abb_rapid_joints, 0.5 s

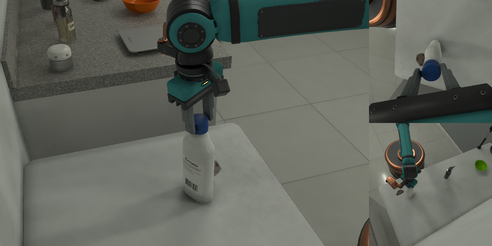R joints 17 15 82 -5 88 46, 751 -230 962, -11 -6 -99, 88 46 -13, 44. Camera 986 424 1459, -24 -77 -59, -95 30 0
MoveAbsJ [16.9,14.6,81.7,-5.2,88.4,45.8], vmax, fine, tool0;
g_MoveTo 44.0;

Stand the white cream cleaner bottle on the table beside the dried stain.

MoveAbsJ [12.3,21.7,74.4,-20.4,107.2,47.9], vmax, fine, tool0;
g_MoveTo 33.0;
